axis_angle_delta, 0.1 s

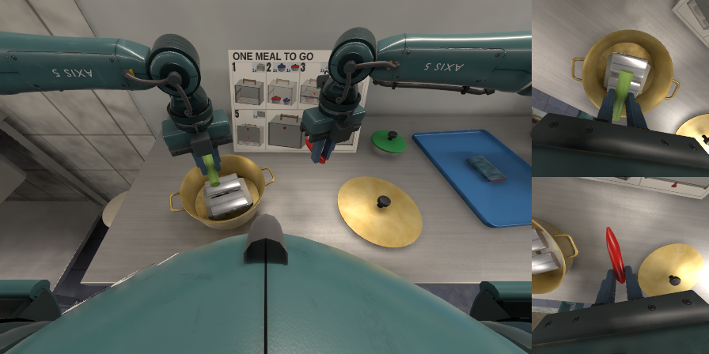R 422 -129 151, 0 0 -100, 35 -94 0, 17. L 384 123 153, 0 0 -100, 35 -94 0, 20. Base. Head 0 52. Camera 105 0 474, 62 0 -79, 0 -100 0

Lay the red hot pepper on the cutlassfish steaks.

right position: 0.0 0.0 0.0; gripper: 1.4
left position: 0.0 0.0 0.0; gripper: 1.7
base: 0.0 1.0 0.0
